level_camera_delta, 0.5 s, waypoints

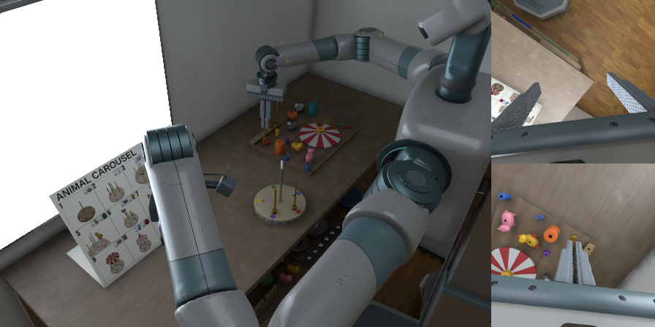R 66 923 1349, 0 100 1, -95 0 30, 4. L -117 664 526, 0 100 0, 6 0 -100, 128. Base. Camera 1818, 0 63 77, 100 1 0

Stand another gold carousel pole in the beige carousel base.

R487495283499500500496 L500500500 B500500500
